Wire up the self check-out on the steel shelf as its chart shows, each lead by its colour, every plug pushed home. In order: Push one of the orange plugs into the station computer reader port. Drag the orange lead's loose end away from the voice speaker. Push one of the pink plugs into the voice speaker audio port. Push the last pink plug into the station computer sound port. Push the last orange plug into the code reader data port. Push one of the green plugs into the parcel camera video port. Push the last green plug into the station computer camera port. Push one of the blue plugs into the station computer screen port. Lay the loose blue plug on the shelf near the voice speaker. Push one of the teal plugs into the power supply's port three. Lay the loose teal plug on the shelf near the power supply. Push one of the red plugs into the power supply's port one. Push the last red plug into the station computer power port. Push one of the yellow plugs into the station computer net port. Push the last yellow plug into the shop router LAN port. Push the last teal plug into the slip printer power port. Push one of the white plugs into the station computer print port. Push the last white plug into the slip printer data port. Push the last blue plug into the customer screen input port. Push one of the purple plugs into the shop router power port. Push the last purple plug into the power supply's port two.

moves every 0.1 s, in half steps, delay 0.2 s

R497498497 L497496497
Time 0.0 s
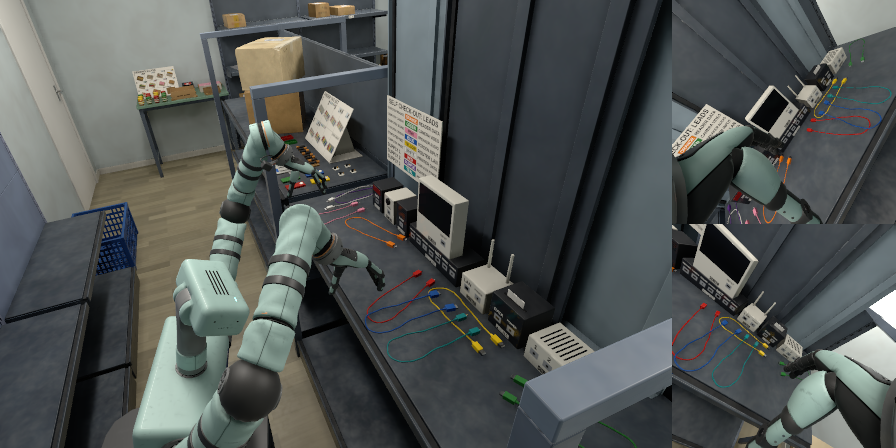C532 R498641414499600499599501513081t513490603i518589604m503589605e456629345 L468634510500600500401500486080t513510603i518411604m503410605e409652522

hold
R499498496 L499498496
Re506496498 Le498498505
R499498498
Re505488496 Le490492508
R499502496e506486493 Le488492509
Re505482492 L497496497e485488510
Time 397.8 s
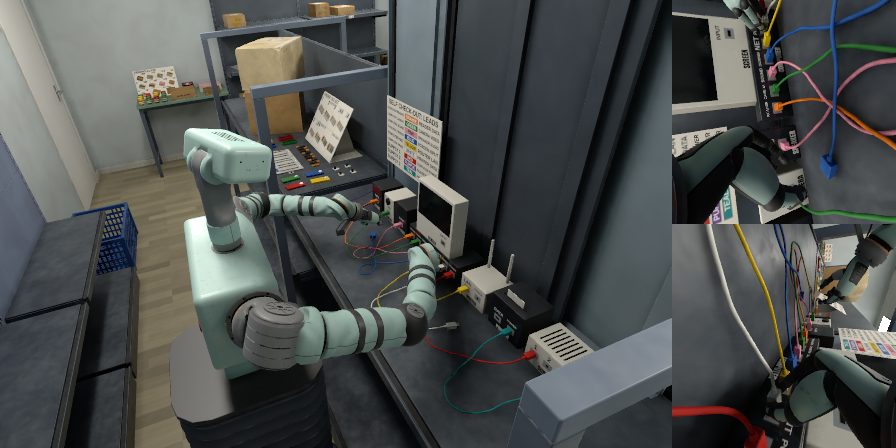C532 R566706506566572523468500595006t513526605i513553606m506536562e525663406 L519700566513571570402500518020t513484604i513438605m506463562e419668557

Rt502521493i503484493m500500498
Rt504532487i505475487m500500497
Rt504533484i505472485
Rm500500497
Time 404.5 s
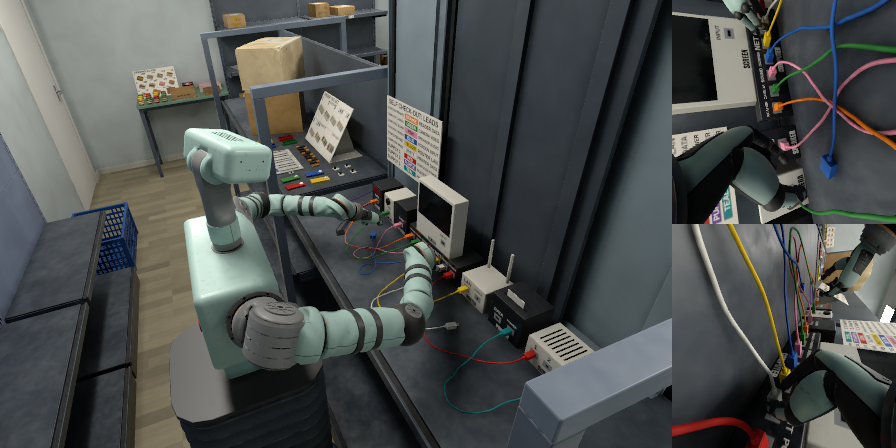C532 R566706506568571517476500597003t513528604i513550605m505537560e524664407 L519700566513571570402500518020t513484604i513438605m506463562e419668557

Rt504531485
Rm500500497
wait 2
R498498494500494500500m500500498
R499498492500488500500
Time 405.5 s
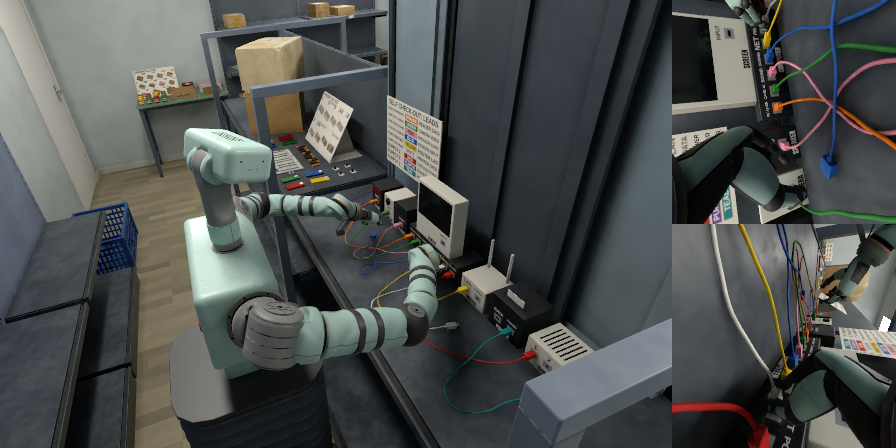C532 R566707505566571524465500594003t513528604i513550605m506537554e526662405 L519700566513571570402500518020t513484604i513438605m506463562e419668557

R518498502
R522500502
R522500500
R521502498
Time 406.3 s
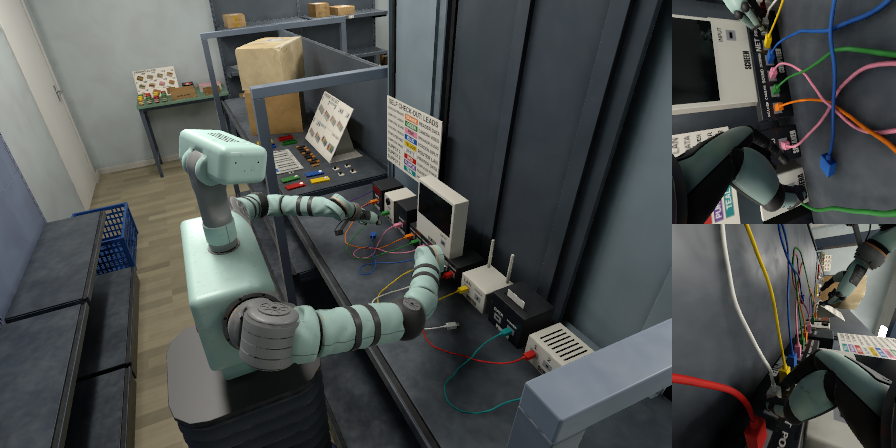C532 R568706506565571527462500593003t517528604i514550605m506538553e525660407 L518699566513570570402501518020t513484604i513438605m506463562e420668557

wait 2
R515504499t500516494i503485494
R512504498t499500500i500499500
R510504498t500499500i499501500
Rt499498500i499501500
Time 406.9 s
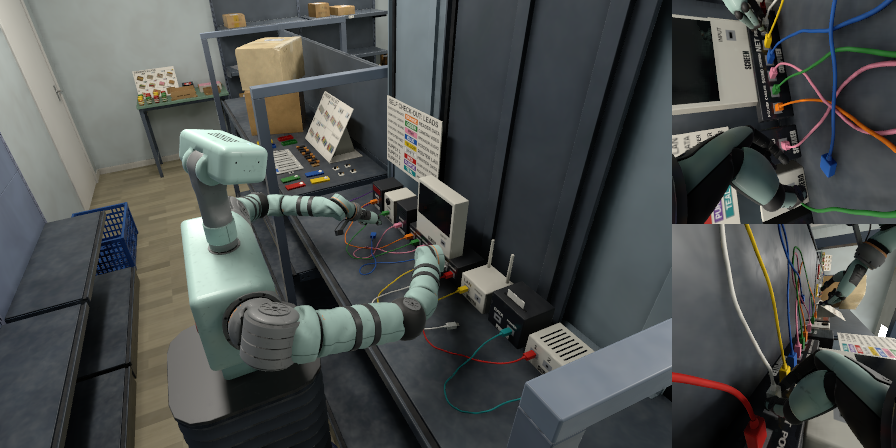C532 R568706506565571527463500593003t517528604i515551605m506538552e525660407 L518699566513570570402501518020t513484604i513438605m506463562e420668557

Rt500498500i500501500
Rt500497500i500501500
Rt498494500i499505500m500499504
R493494494i499506499m500498506
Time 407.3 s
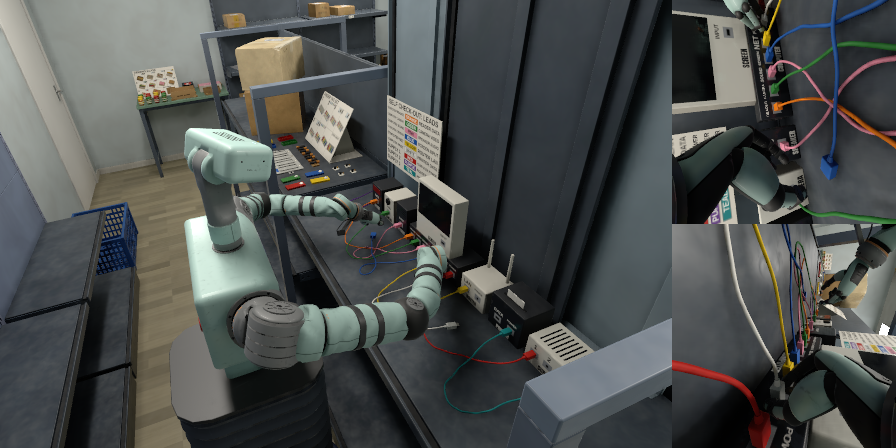C532 R570707506565571526463500593008t517526604i514554606m506538552e526661407 L519700566513571570402500518020t513484604i513438605m506463562e420668558

R493494494t497496500m500499507
R491492493t497497500i499501500m500500505
R483486489t497497500m500500504
R474476488
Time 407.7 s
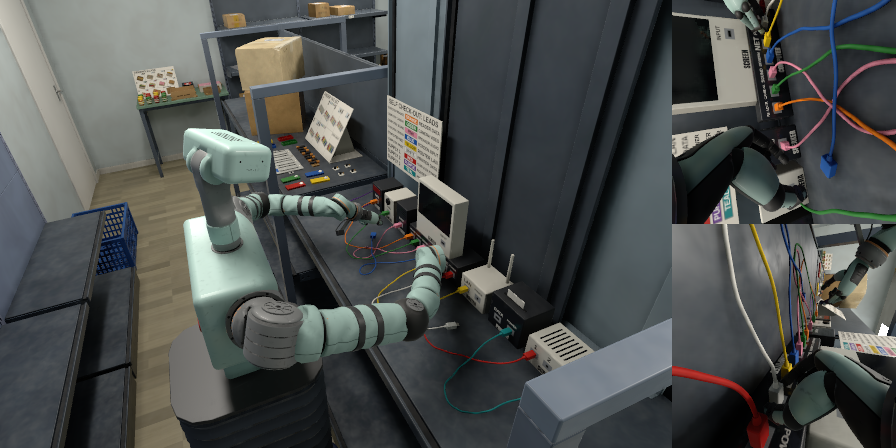C532 R569706506565571526463500593013t514522604i513559605m506536559e526661406 L519700566513571570402500518020t513484604i513438605m506463562e419668557

R467462487500502500500t499500500i500499500
R463452488t500501500e514484480
R468458489500502500500t501501500e511484485
R476470492
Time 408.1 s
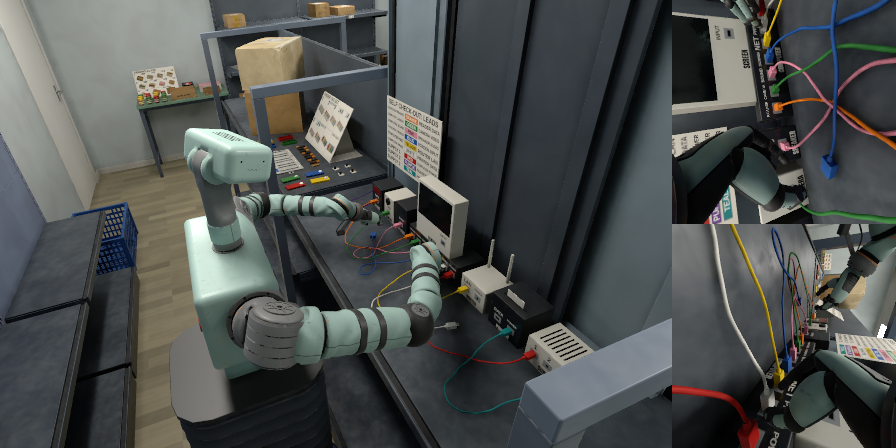C532 R563701504566571525464500593015t512520604i512558605m506536562e529659401 L519700566513571570402500518020t513484604i513438605m506463562e419668557

R487482494
hold
R499498496
hold
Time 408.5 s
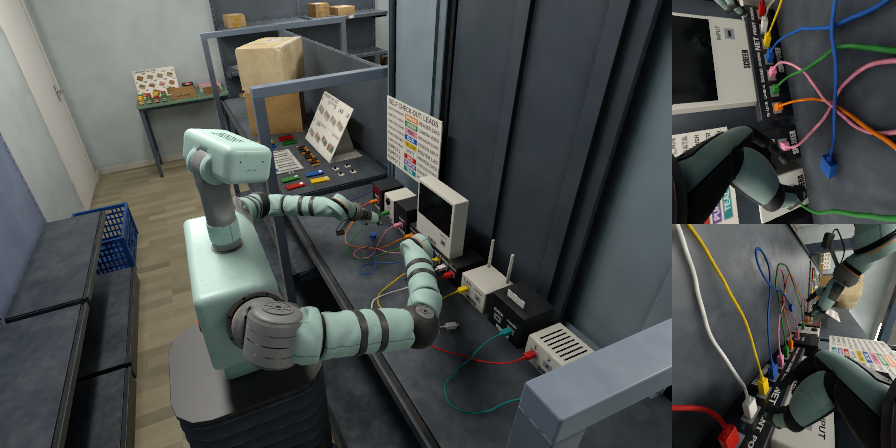C532 R559696503566571525464500593014t513520604i512558605m506536562e530658399 L519700566513571570402500518020t513484604i513438605m506463562e419668557

R498496494t500498500i500502500
R497494482500502500500
R497492465500506500500m500500501
R498490439502510499500
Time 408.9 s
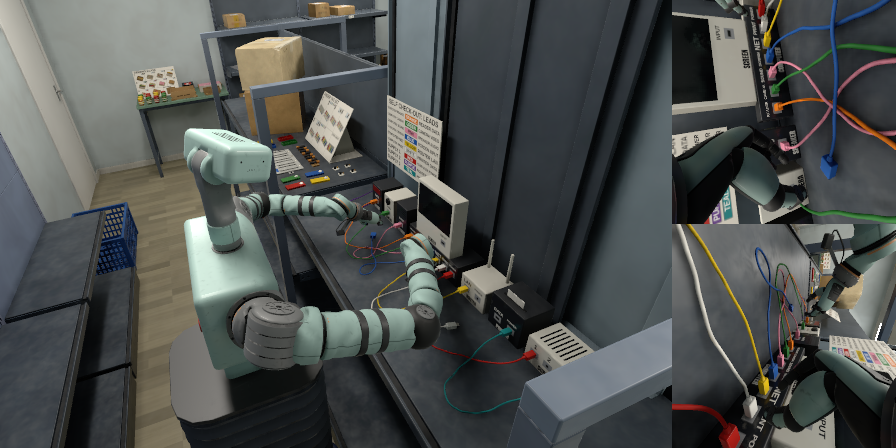C532 R559696502566571525465500594015t513520604i513559605m506536562e530658397 L519700566513571570402500518020t513484604i513438605m506463562e419668557

R498488415502512499500
R497490403500514500500
R497496396500516500500
R497504396500516500500
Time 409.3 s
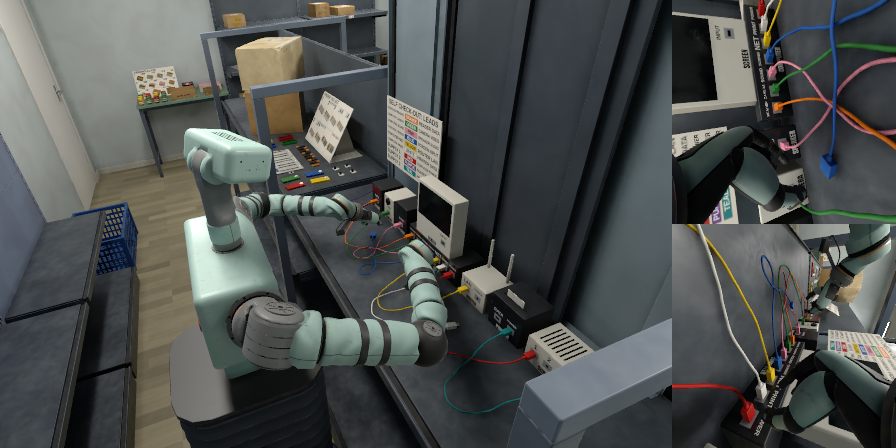C532 R559694488568571520472499596017t512519604i513560605m506536562e532661382 L519700566513571570402500518020t513484604i513438605m506463562e419668557

R498512398499516498500
R498518405497514499500
R497522413498514501500
R498522434500510500500
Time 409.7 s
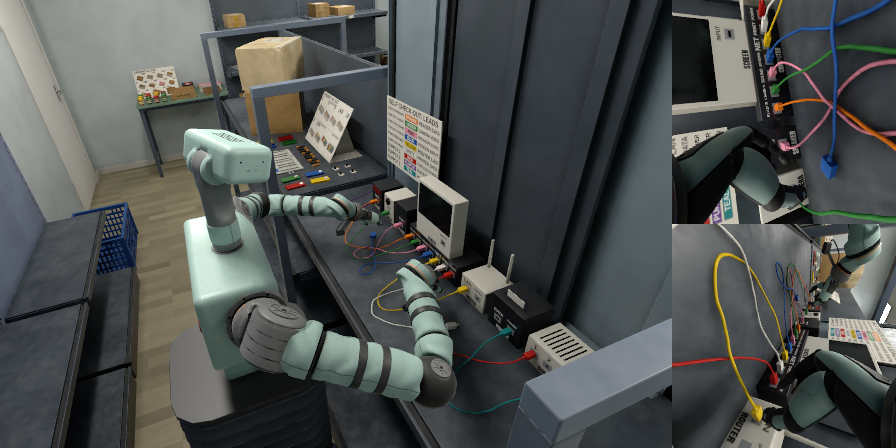C532 R559696465570570512483500599017t512519604i513560605m506536562e529664363 L519700566513571570402500518020t513484604i513438605m506463562e419668558

R498516456500506500500
R498508477
hold
R499498498
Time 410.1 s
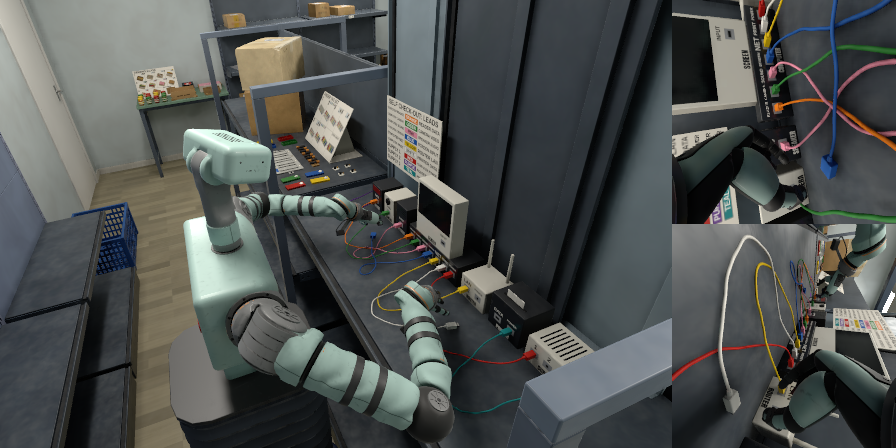C532 R558700453571570508490500599017t512519604i513560605m506536562e526666354 L519700566513570570402500518020t513484604i513438605m506463562e419668558

hold
hold
hold
R505508496
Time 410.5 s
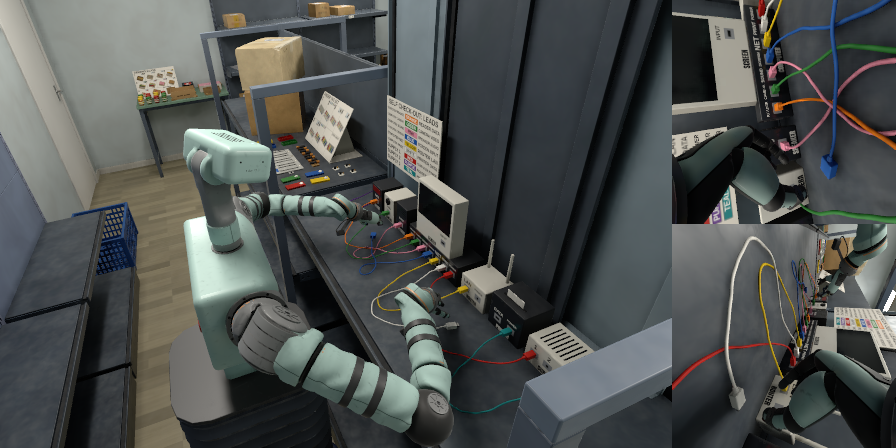C532 R558700453571570507490500599017t512519604i513560605m506536562e526666354 L519700566513571570402500518020t513484604i513438605m506463562e420668557

R513522495
R519536495499498498500
R523546493499496498500
R519544493
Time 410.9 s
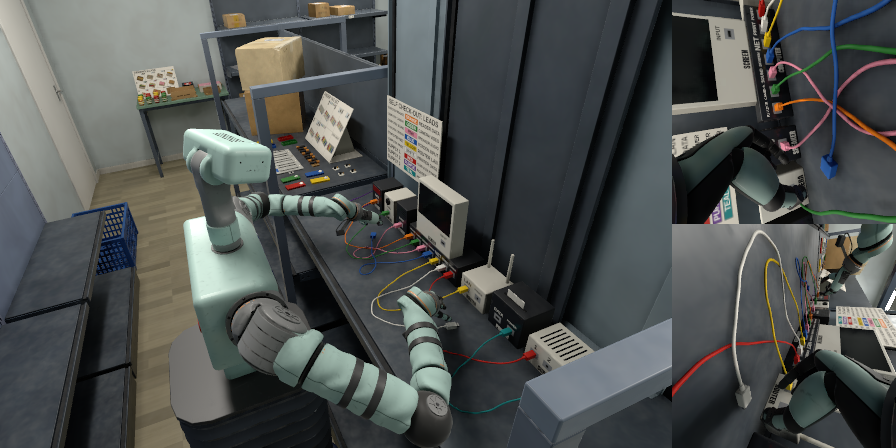C532 R561705452571570508489500599017t512519604i513560605m506536562e525668354 L519700566513570570402500518020t513484604i513438605m506463562e419668557

R511536494
R502524495
R499514496
R497506499
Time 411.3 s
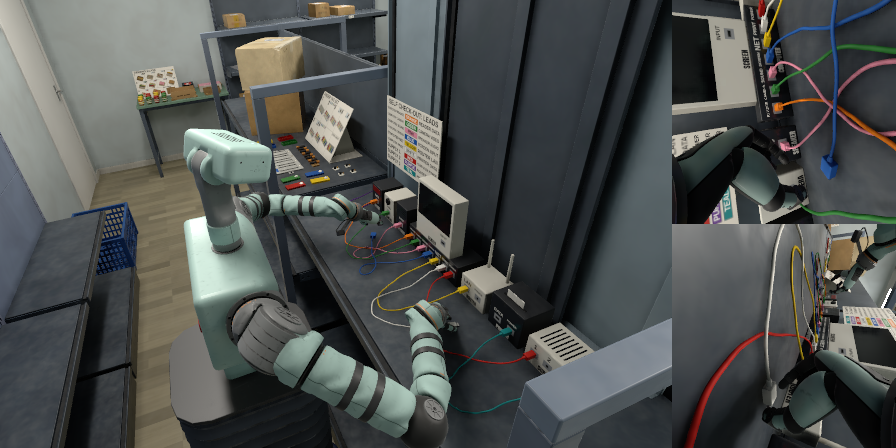C532 R564714451571570508488500599017t512519604i513560605m506536562e524671354 L519700566513571570402500518020t513484604i513438605m506463562e419668558

hold
hold
Rt500503500i500497500
Rt500505500i500495500
Rt500505500
